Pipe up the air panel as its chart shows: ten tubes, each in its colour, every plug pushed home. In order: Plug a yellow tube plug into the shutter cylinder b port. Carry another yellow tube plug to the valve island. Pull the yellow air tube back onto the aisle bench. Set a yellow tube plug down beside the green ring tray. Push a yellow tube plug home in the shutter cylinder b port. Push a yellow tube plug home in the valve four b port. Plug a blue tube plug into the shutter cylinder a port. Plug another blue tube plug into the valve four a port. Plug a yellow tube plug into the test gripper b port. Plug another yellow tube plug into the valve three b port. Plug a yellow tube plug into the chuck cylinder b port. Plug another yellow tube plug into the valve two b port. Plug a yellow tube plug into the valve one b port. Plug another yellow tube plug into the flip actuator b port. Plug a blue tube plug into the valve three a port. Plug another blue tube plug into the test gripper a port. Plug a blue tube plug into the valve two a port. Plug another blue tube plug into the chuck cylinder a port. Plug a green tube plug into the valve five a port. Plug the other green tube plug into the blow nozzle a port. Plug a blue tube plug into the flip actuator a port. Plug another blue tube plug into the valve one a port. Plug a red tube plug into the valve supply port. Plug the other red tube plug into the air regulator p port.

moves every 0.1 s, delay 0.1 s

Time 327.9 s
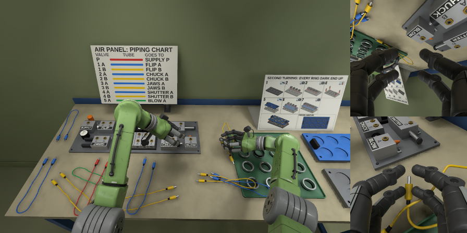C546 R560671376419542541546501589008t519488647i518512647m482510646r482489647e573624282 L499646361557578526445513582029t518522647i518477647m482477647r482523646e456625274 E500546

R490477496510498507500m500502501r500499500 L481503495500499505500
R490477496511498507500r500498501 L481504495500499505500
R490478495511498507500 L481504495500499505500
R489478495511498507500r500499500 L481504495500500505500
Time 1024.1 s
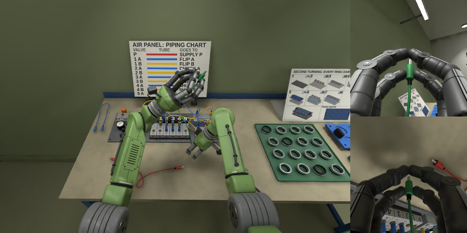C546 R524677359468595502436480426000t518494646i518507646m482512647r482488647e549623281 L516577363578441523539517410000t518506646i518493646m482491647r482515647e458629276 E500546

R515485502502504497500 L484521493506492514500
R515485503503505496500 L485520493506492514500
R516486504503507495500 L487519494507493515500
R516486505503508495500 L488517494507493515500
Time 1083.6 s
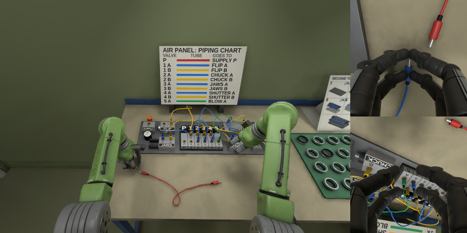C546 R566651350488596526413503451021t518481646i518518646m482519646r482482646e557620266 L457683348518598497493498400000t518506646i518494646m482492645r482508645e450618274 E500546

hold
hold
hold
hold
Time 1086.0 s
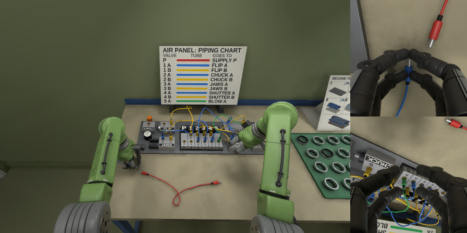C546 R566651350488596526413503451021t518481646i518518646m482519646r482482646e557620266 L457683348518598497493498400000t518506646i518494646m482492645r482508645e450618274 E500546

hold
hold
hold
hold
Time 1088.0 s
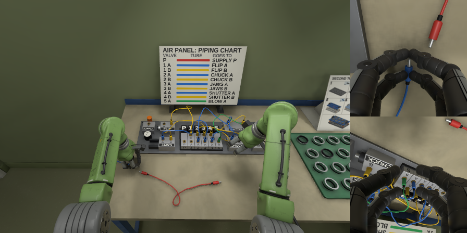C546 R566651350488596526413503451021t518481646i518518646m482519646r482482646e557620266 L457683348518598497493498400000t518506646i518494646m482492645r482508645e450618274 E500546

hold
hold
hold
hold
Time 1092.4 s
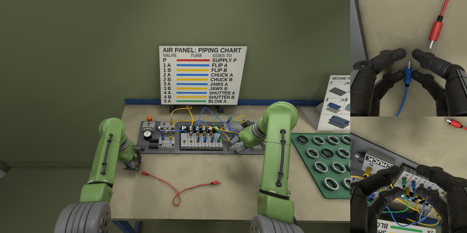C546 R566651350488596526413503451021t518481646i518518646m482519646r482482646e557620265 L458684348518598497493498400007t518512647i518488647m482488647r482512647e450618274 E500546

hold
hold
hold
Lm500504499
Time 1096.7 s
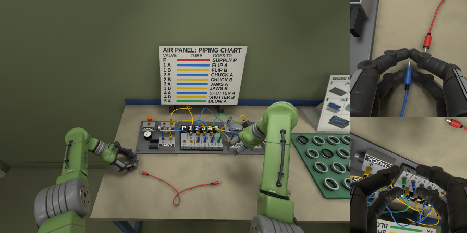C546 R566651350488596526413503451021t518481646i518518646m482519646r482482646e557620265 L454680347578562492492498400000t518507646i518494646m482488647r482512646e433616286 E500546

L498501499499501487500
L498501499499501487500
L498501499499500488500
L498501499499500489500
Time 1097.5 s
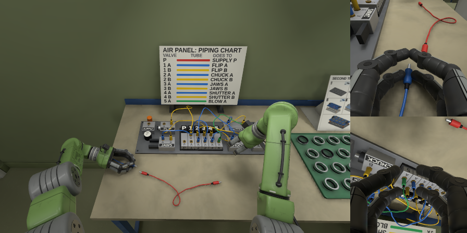C546 R566651350489596526413503451021t518481646i518518646m482519646r482482646e557619265 L451679347595531490490498401000t518507646i518494646m482488647r482511646e422617299 E500546

L500500498
hold
hold
hold
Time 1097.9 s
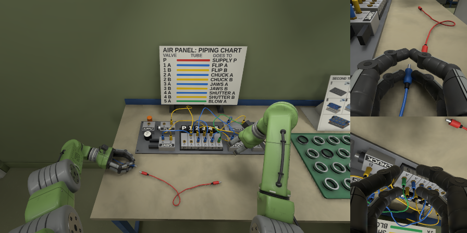C546 R566651350489596526413503451021t518481646i518518646m482519646r482482646e557620265 L451679347595529490490498400000t518507646i518494646m482488647r482512646e421617300 E500546

L501498498
L501495498e503504495
L501492497
L501489497e503501493
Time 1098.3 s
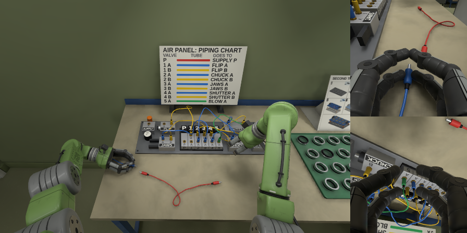C546 R566651350489596526413503451021t518481646i518518646m482519646r482482646e557620265 L451678347595530490490498401000t518507646i518494646m482488647r482512646e422618298 E500546

L500489496500499499500
L500490497500499498500e501502495
L499492496500499498500
L499492497500499498500
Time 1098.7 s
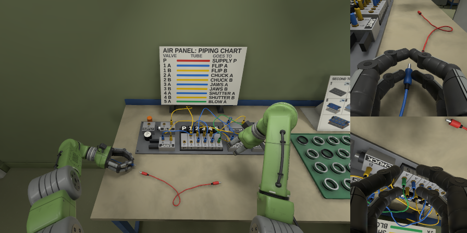C546 R566651350489596526413503451021t518481646i518518646m482519646r482482646e557620265 L451675346595528491491498400000t518507646i518494646m482488647r482512646e423619295 E500546

L498491497500498497500e499502495
L498491496500498496500
L498493496500498497500e499504495
L498495497500498498500
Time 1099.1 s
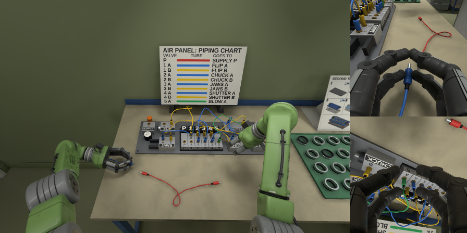C546 R566651350489596526413503451021t518481646i518518646m482519646r482482646e557620265 L450671345597525494494499400000t518507646i518494646m482488647r482512646e423619293 E500546

L500497498
L501498498500500499500
L501499498
hold
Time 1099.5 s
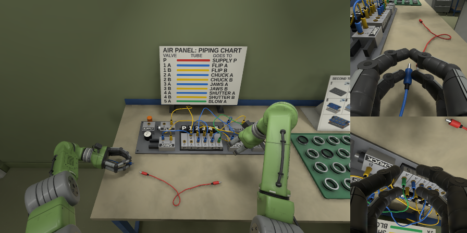C546 R566651350489596526413503451021t518481646i518518646m482519646r482482646e557620265 L449670345597523495495498400000t518507646i518494646m482488647r482512646e423620291 E500546

hold
hold
hold
L501499499
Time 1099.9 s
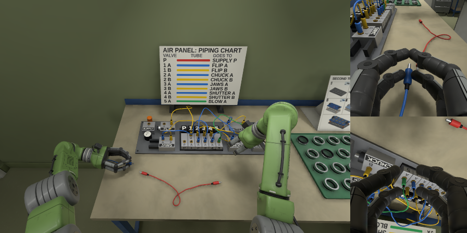C546 R566651350489596526413503451021t518481646i518518646m482519646r482482646e557620265 L449670345597523495495498400000t518507646i518494646m482488647r482512646e423619291 E500546

hold
hold
hold
hold
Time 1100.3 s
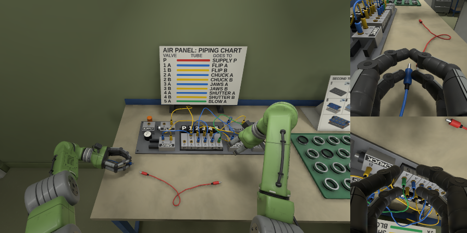C546 R566651350489596526413503451021t518481646i518518646m482519646r482482646e557620265 L449670345597523495495498400000t518507646i518494646m482488647r482512646e423619292 E500546

hold
hold
hold
hold
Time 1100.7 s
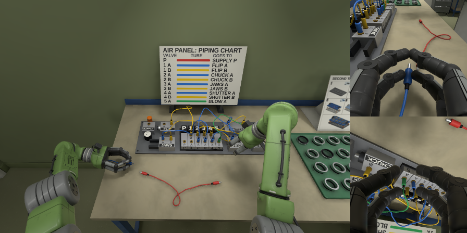C546 R566651350489596526413503451021t518481646i518518646m482519646r482482646e557620265 L449670345597523495495498400000t518507646i518494646m482488647r482512646e423619292 E500546

hold
hold
hold
hold
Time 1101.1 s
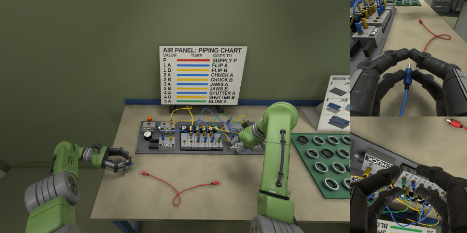C546 R566651350489596526413503451021t518481646i518518646m482519646r482482646e557620265 L449670345597523495495498400000t518507646i518494646m482488647r482512646e423619292 E500546

hold
hold
hold
hold
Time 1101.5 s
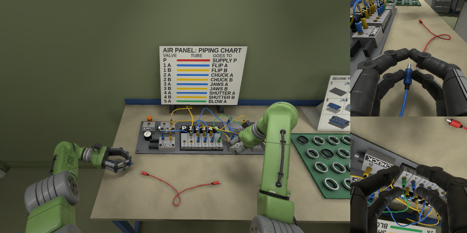C546 R566651350489596526413503451021t518481646i518518646m482519646r482482646e557620265 L449670345597523495495498400000t518507646i518494646m482488647r482512646e423619292 E500546

hold
hold
hold
hold
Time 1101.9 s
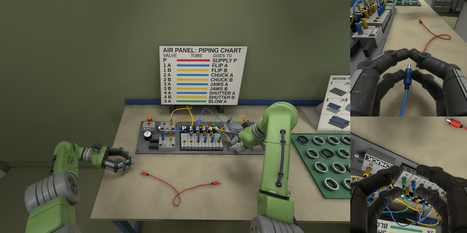C546 R566651350489596526413503451021t518481646i518518646m482519646r482482646e557620265 L449670345597523495495498400000t518507646i518494646m482488647r482512646e423619292 E500546

hold
hold
hold
hold
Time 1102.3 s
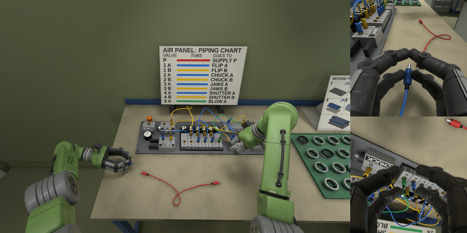C546 R566651350489596526413503451021t518481646i518518646m482519646r482482646e557620265 L449670345597523495495498400000t518507646i518494646m482488647r482512646e423619292 E500546

Le501504499
hold
hold
Re500499501 Le501505498
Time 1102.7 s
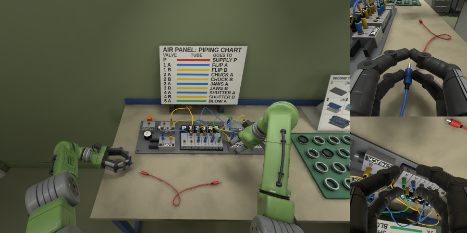C546 R566651350489596526413503451021t518481646i518518646m482519646r482482646e557619265 L449670345597523495495499400000t518507646i518494646m482488647r482512646e423620291 E500546

hold
hold
L500497498500499499500
L500497498
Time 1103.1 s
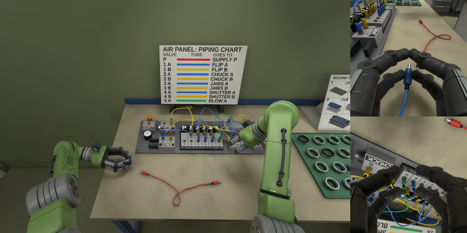C546 R566650350489596526413503451021t518481646i518518646m482519646r482482646e557619265 L449669345597523495495498400000t518507646i518494646m482488647r482512646e424621290 E500546

L500497498500499499500
L500496499
L500496499500499499500
L500495498500498498500
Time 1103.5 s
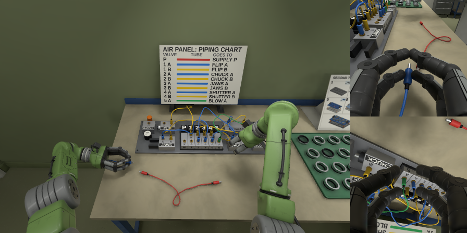C546 R566650350489596526413503451021t518481646i518518646m482519646r482482646e557619265 L449668345598522496496498400000t518507646i518494646m482488647r482512646e424621290 E500546

L500494498500498498500
L499491498501498498500
L499489497501497496500
L498486497501495495500
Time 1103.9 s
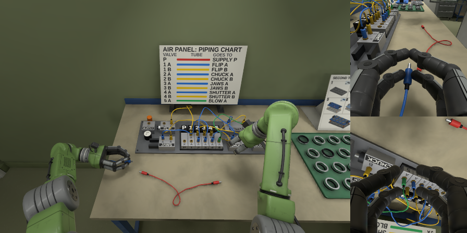C546 R566650350489596526413503451021t518481646i518518646m482519646r482482646e557619265 L449665345598519499500499400000t518507646i518494646m482488647r482512646e424620288 E500546

L498484497500494495500
L497482498500494494500
L497480497501494493500
L496478497502494492500
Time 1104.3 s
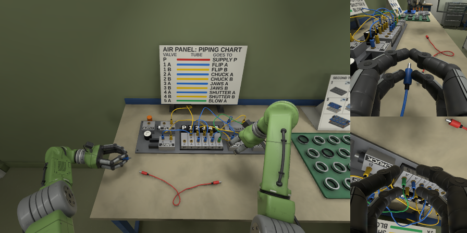C546 R566650350489596526413503451021t518481646i518518646m482519646r482482646e557619265 L447657344599510509509499400000t518507646i518494646m482488647r482512646e424618283 E500546

L496477497502493492500
L495475498502493492500
L494474497502493491500
L494473497503493491500
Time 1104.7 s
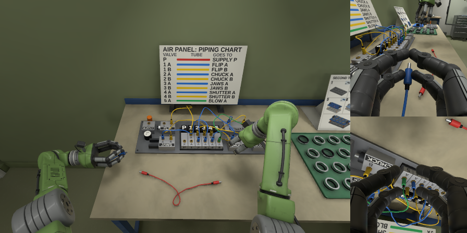C546 R566650350489596526413503451021t518481646i518518646m482519646r482482646e557619265 L445648344598500518518500402000t518507646i518494646m482488647r482512646e426618278 E500546

L493473497503492491500
L493471497504492491500
L492469497504493490500
L491469497504494491500
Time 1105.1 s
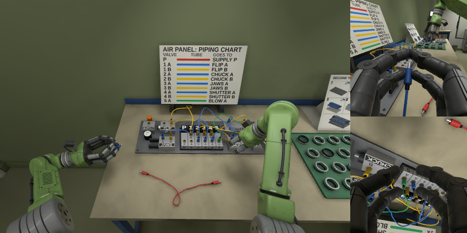C546 R566650350489596526413503451021t518481646i518518646m482519646r482482646e557619265 L442637343595487529530502405000t518507646i518494646m482488647r482512646e428616272 E500546

L490468497504493491500
L490467496505493491500
L489467496506494491500
L487467497506494491500
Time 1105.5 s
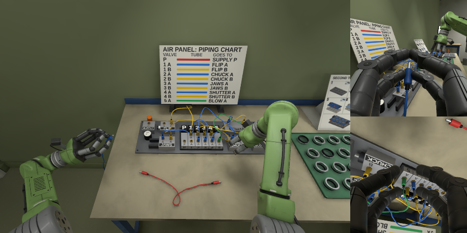C546 R566650350489596526413503451021t518481646i518518646m482519646r482482646e557619265 L437623342589474537539503408000t518507646i518494646m482488647r482512646e430614267 E500546

L485467497506494492500
L484468497506494492500
L484468498506494492500
L484469498506494493500
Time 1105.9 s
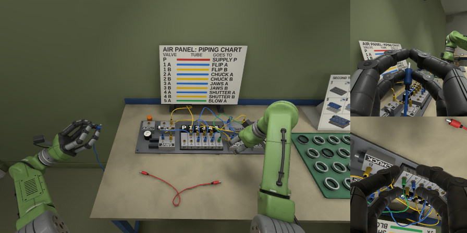C546 R566650350489596526413503451021t518481646i518518646m482519646r482482646e557619265 L430610341582461542548506412000t518507646i518494646m482488647r482512646e431613264 E500546

L486468498505495493500
L489467497505496493500
L491467498505498493500
L493468499505499494500
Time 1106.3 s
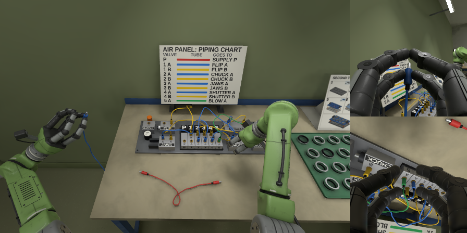C546 R566650350489596526413503451021t518481646i518518646m482519646r482482646e557619265 L424594341574449544554507416000t518507646i518494646m482489647r482512646e433624262 E500546

L496468500504499494500
L498468500504499494500
L499469499504499494500
L499470499504500495500
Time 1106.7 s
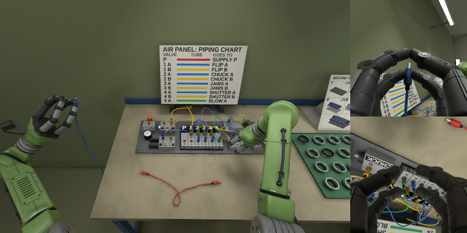C546 R566650350489596526413503451021t518481646i518518646m482519646r482482646e557619265 L422583341570442541555507417000t518507646i518494646m482489647r482512646e433626262 E500546

L500472499503500495500
L500474500502500496500
L499476500502500496500
L500476499503500496500
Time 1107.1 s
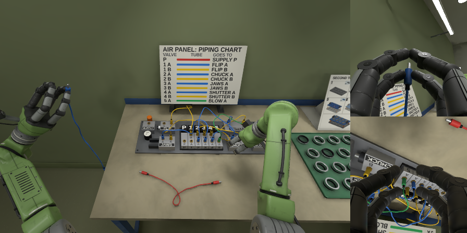C546 R566650350489596526413503451021t518481646i518518646m482519646r482482646e557619265 L421572342566436539556507417000t518507646i518494646m482489647r482512646e433625263 E500546

L500479499
L500482499502500497500
L500483499
L500485499501499498500
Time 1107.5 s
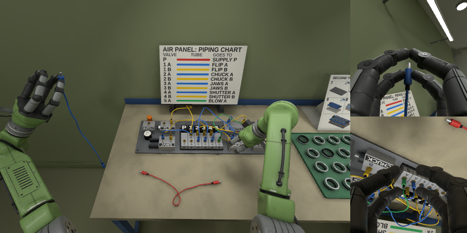C546 R566650350489596526413503451021t518481646i518518646m482519646r482482646e557619265 L421564342563432537556507417000t518507646i518494646m482489647r482512646e433624264 E500546

L501488499501499498500
L501492499
L501493499
L500494499
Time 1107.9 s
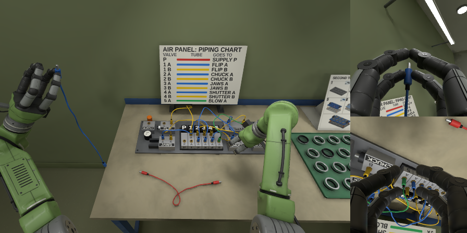C546 R566650350489596526413503451021t518481646i518518646m482519646r482482646e557619265 L421559342562430537557507418000t518507646i518494646m482489647r482512646e433623265 E500546

L500496499
L500497499501500499500
L501497498
L501497498
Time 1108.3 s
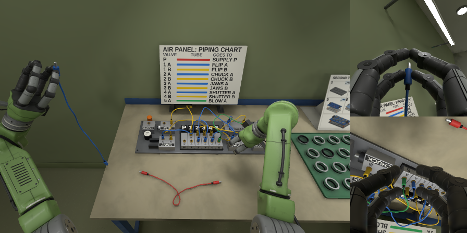C546 R566650350489596526413503451021t518481646i518518646m482519646r482482646e557619265 L421558342561430536557507418000t518507646i518494646m482489647r482512646e433623265 E500546

hold
hold
L500499499
hold
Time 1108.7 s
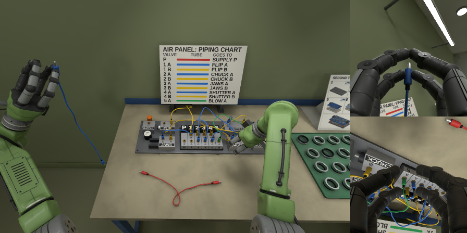C546 R566650350489596526413503451021t518481646i518518646m482519646r482482646e557619265 L421557342561430536557507418000t518507646i518494646m482489647r482512646e433622265 E500546

hold
hold
hold
hold
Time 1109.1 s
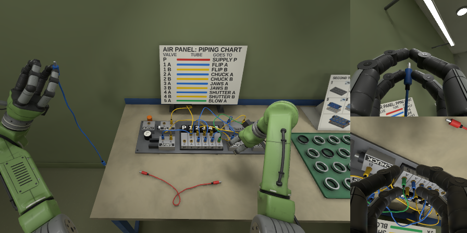C546 R566650350489596526413503451021t518481646i518518646m482519646r482482646e557619265 L421557342561430536557507418000t518507646i518494646m482489647r482512646e432622265 E500546

hold
L502499499
hold
L501499498
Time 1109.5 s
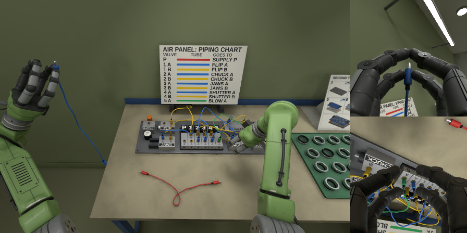C546 R566650350489596526413503451021t518481646i518518646m482519646r482482646e557619265 L421557342561430536557507418000t518507646i518494646m482489647r482512646e433622265 E500546

hold
hold
hold
hold
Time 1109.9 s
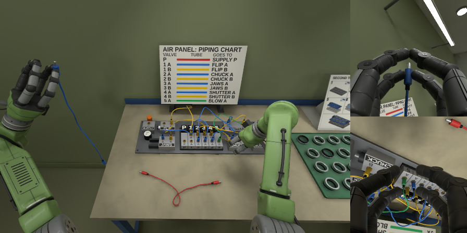C546 R566650350489596526413503451021t518481646i518518646m482519646r482482646e557619265 L421557342561430536557507418000t518507646i518494646m482489647r482512646e433622265 E500546

hold
L501499499
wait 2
R500500499 L502499499
hold
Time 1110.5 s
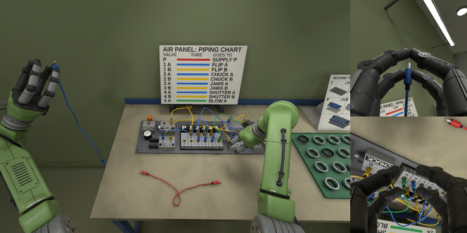C546 R566650350489596526413503451021t518481646i518518646m482519646r482482646e557619265 L421557342561430536557507418000t518507646i518494646m482489647r482512646e433622265 E500546

R499500498 L502500498
R499500498 L503500498
R499500498 L504499499
R499500498500499500500 L505499499
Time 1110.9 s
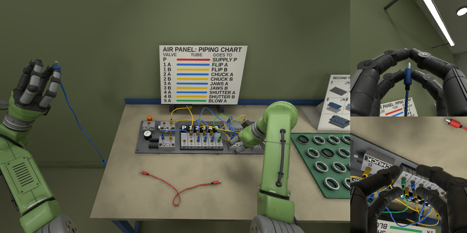C546 R565650350489596526413503451021t518481646i518518646m482519646r482482646e557619265 L422557342561430536557507418000t518507646i518494646m482489647r482512646e433623265 E500546

R498501499 L506499499500501500500
R498501499 L508499499
R497501498 L511499500
R496501497500499500500 L513500500
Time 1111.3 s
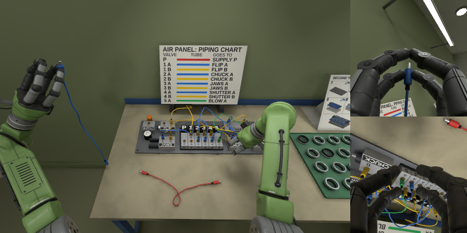C546 R565651350488596525413503450021t518481646i518518646m482519646r482482646e557619265 L425557342561430536556507417000t518507646i518494646m482489647r482512646e434623264 E500546

R495501497500498500500 L515500500500501500500
R494502497 L517499500
R492503497500498500500 L519499500
R491504496500498500500 L520499500500501500500
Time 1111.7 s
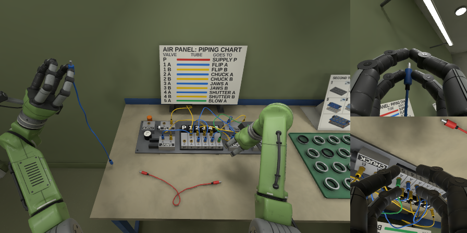C546 R562652349488596525414503449021t518481646i518518646m482519646r482482646e556620264 L431557343562430535555506417000t518507646i518494646m482489647r482512646e437624263 E500546

R491504496500498500500 L521500500500502500500
R490504496500498500500 L522499500
R489504497500497500500 L523500501500502501500
R488505496500497500500 L524499501
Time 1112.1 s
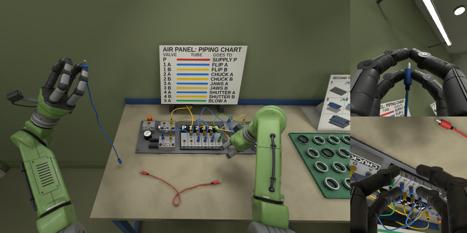C546 R558654348488596525416503446021t518481646i518518646m482519646r482482646e555621262 L440557343562430534554506416000t518507646i518494646m482489647r482512646e440624261 E500546

R488505496500497500500 L525500501500502500500
R488504495500497500500 L526499500500502500500
R488504495500497500500 L527500501500503500500
R488505495499497500500 L527500501
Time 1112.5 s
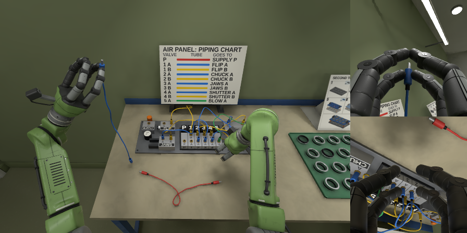C546 R552656346487596524419503442021t518481646i518518646m482519646r482482646e553622260 L452557345564430532550507414000t518507646i518494646m482489647r482512646e444625260 E500546

R488505495499497500500 L527500501500502500500
R488505496500497500500 L527500501500503500500
R487505496500497500500 L528501502500503500500
R486505496 L527501502500503500500
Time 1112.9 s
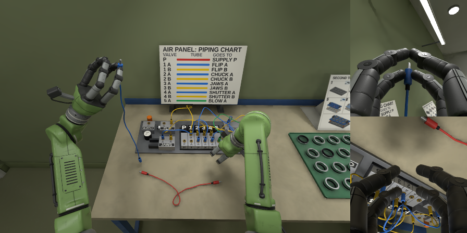C546 R547658345486596523421503439021t518481646i518518646m482519646r482482646e552623259 L462558346564430530548506412000t518507646i518494646m482489647r482512646e446626259 E500546

R487505495500498500500 L527501502500503501500
R488505495500497500500 L526500502500503501500
R488505495500497500500 L525500501500502500500
R488505496500497500500 L524501501500502500500
